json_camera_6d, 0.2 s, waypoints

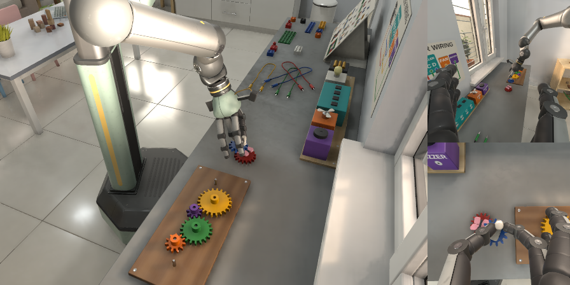R 80 -18 931, 40 80 43, -34 57 -75, 8, tips 0 -13 145, 23 80 144, 0 13 146, -23 80 144. L 177 -572 1135, -1 70 -71, -99 8 9, 126, tips 0 76 145, 23 -74 147, 0 -74 147, -23 -74 147. Camera 714, 0 -76 -65
{"right": {"position": [0.080, -0.018, 0.931], "rotation": [0.850, -0.156, -0.503, -0.337, 0.573, -0.747], "gripper": 0.008, "thumb": [0.000, -0.013, 0.145], "index": [0.023, 0.080, 0.144], "middle": [0.000, 0.013, 0.146], "ring": [-0.023, 0.080, 0.144]}, "left": {"position": [0.177, -0.572, 1.135], "rotation": [-0.119, -0.708, -0.696, -0.993, 0.081, 0.088], "gripper": 0.126, "thumb": [0.000, 0.076, 0.145], "index": [0.023, -0.074, 0.147], "middle": [0.000, -0.074, 0.147], "ring": [-0.023, -0.074, 0.147]}}

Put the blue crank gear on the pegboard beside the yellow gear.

{"right": {"position": [0.053, 0.010, 0.898], "rotation": [0.831, -0.132, -0.541, -0.386, 0.563, -0.731], "gripper": 0.000, "thumb": [0.000, -0.007, 0.143], "index": [0.023, 0.080, 0.144], "middle": [0.000, 0.005, 0.143], "ring": [-0.023, 0.080, 0.144]}, "left": {"position": [0.177, -0.572, 1.135], "rotation": [-0.120, -0.708, -0.696, -0.993, 0.081, 0.088], "gripper": 0.126, "thumb": [0.000, 0.076, 0.145], "index": [0.023, -0.074, 0.147], "middle": [0.000, -0.074, 0.147], "ring": [-0.023, -0.074, 0.147]}}
